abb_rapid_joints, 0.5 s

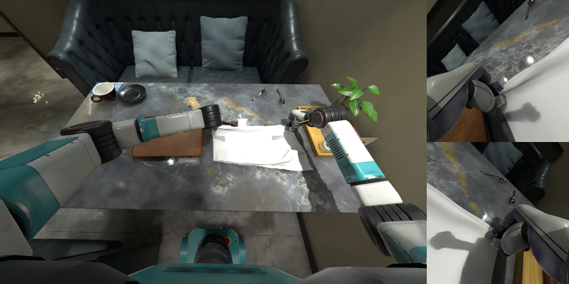R joints 15 37 -10 89 32 -58 8, 547 -362 14, 1 -1 -100, 100 0 1, 0, tips 17 40 120, 24 54 121, 6 52 121, -8 30 71, -17 31 63. L joints 54 22 -83 91 18 -71 77, 538 0 14, 1 -1 -100, -100 0 -1, 0, tips 17 -40 121, 23 -57 122, 6 -53 122, -8 -29 70, -17 -31 61. Torso joints 409. Camera 114 2 563, 53 1 -85, 2 -100 0
T_ROB_R: MoveAbsJ [15.1,36.6,-9.7,89.0,32.4,-58.2,8.3], vmax, fine, tool0;
T_ROB_R: g_MoveTo 0.0;
T_ROB_R: Set_thumb [16.8,40.1,120.1];
T_ROB_R: Set_index [23.8,53.8,120.9];
T_ROB_R: Set_middle [6.2,52.2,121.5];
T_ROB_R: Set_ring [-8.1,29.6,70.5];
T_ROB_R: Set_little [-17.4,30.7,62.6];
T_ROB_L: MoveAbsJ [54.5,22.1,-82.7,90.8,17.6,-71.3,77.4], vmax, fine, tool0;
T_ROB_L: g_MoveTo 0.0;
T_ROB_L: Set_thumb [17.2,-40.4,120.8];
T_ROB_L: Set_index [23.3,-56.6,121.6];
T_ROB_L: Set_middle [6.2,-52.9,121.9];
T_ROB_L: Set_ring [-8.1,-29.3,69.9];
T_ROB_L: Set_little [-16.9,-31.2,61.4];
Set_torso [408.9];

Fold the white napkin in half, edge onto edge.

T_ROB_R: MoveAbsJ [15.0,36.9,-9.5,90.0,32.5,-59.3,8.8], vmax, fine, tool0;
T_ROB_R: Set_thumb [16.8,50.1,117.1];
T_ROB_R: Set_index [22.5,47.5,119.1];
T_ROB_R: Set_middle [5.3,47.0,119.5];
T_ROB_R: Set_ring [-8.0,28.5,64.6];
T_ROB_R: Set_little [-16.8,30.7,57.7];
T_ROB_L: MoveAbsJ [54.6,22.2,-82.5,91.7,18.0,-72.2,77.3], vmax, fine, tool0;
T_ROB_L: g_MoveTo 0.4;
T_ROB_L: Set_thumb [16.2,-51.0,116.8];
T_ROB_L: Set_index [22.4,-51.6,120.2];
T_ROB_L: Set_middle [6.0,-48.8,120.4];
T_ROB_L: Set_ring [-8.0,-28.8,64.0];
T_ROB_L: Set_little [-16.1,-31.1,58.3];
